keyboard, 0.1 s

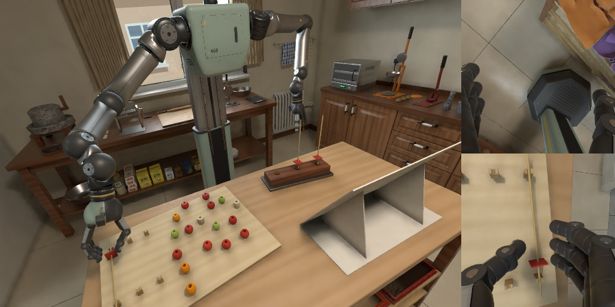R -390 492 374, -5 91 -41, -84 -26 -47, 27, tips 0 -24 145, 23 22 147, 0 21 147, -23 22 147. L 377 546 1215, 11 99 -13, -45 -7 -89, 126, tips 0 76 145, 23 -74 147, 0 -74 147, -23 -74 147. Base. Camera 1431, -5 50 87, 100 9 0

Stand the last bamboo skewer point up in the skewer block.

R> a2 f5 s1 i2 j1 x5 thumb 0 -3 1 index 0 1 0 ring 0 1 0
